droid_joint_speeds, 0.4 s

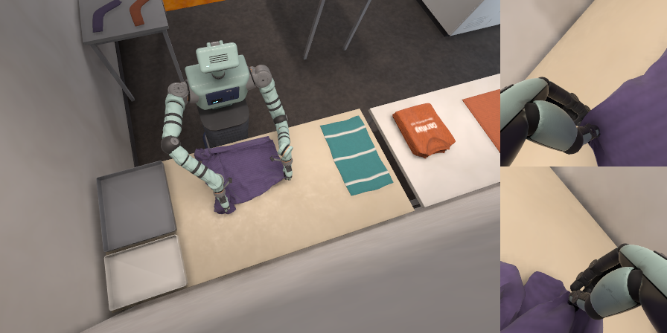R joints 100 42 -113 75 -132 41 -110, 666 -146 66, 7 0 -100, 100 4 7, 0, tips 14 36 102, 18 48 105, 3 46 103. L joints 37 22 -6 95 44 -103 55, 591 245 52, 0 0 -100, -99 -11 0, 0, tips 15 -35 103, 18 -48 105, 6 -45 104. Torso joints 229. Base. Camera 937 -126 1430, -32 12 -94, 29 96 3

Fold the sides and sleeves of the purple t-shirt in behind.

[0.23, 0.41, -0.04, 0.39, 0.13, -0.01, -0.21, 1.00, 0.001, 0.003, -0.001, -0.001, -0.004, -0.002, 0.000, 0.000, 0.000, 0.15, 0.03, 0.14, 0.12, 0.33, -0.37, -0.03, 1.00, 0.000, 0.000, 0.000, 0.000, 0.000, 0.000, 0.000, 0.000, 0.000, 0.000, 0.000, 0.000, 0.000]
